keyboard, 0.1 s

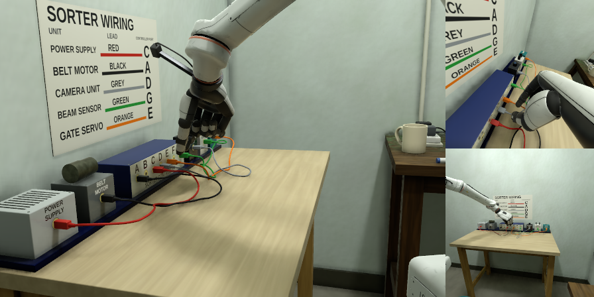R -98 199 1010, -38 92 11, 30 1 96, 2, tips 21 49 177, 22 83 178, 9 62 106, -14 57 94, -30 55 85. Base. Camera 303, -1 20 98, 100 3 0

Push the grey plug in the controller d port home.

> f1
